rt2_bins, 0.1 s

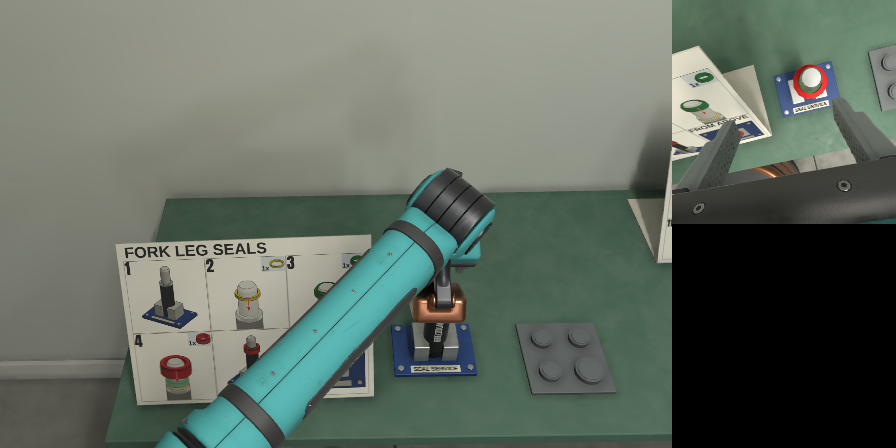R 481 397 310, 9 41 -91, 98 -21 0, 84. Base. Camera 245 -181 1041, 12 68 -72, 98 -19 -2

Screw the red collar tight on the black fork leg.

1 128 128 128 128 128 128 60 128 128 128
